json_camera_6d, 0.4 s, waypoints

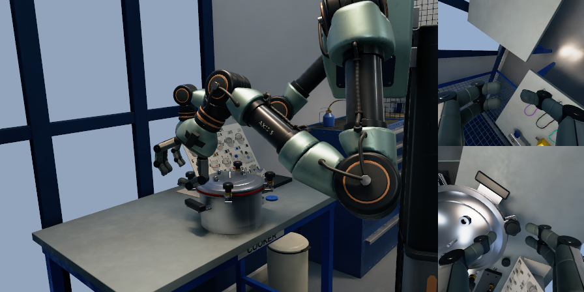R -102 55 1358, 4 98 20, -96 -2 29, 44, tips 0 -31 146, 12 30 147, -12 30 147. L -102 71 845, -52 78 35, 79 59 -15, 25, tips 0 22 130, 12 -20 131, -12 -20 130. Base. Camera 556, -4 -98 -20
{"right": {"position": [-0.102, 0.055, 1.358], "rotation": [-0.287, 0.207, -0.935, -0.957, -0.019, 0.290], "gripper": 0.044, "thumb": [0.000, -0.031, 0.146], "index": [0.012, 0.030, 0.147], "middle": [-0.012, 0.030, 0.147]}, "left": {"position": [-0.102, 0.071, 0.845], "rotation": [0.323, -0.206, 0.924, 0.794, 0.591, -0.146], "gripper": 0.025, "thumb": [0.000, 0.022, 0.130], "index": [0.012, -0.020, 0.131], "middle": [-0.012, -0.020, 0.130]}, "base": [0.000, 0.000, 0.000]}

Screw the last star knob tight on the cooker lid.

{"right": {"position": [-0.099, 0.097, 1.370], "rotation": [0.117, 0.197, -0.973, -0.992, 0.066, -0.106], "gripper": 0.044, "thumb": [0.000, -0.031, 0.146], "index": [0.012, 0.031, 0.147], "middle": [-0.012, 0.030, 0.147]}, "left": {"position": [-0.102, 0.071, 0.845], "rotation": [0.323, -0.206, 0.924, 0.794, 0.590, -0.146], "gripper": 0.025, "thumb": [0.000, 0.022, 0.130], "index": [0.012, -0.021, 0.130], "middle": [-0.012, -0.020, 0.130]}, "base": [0.000, 0.000, 0.000]}
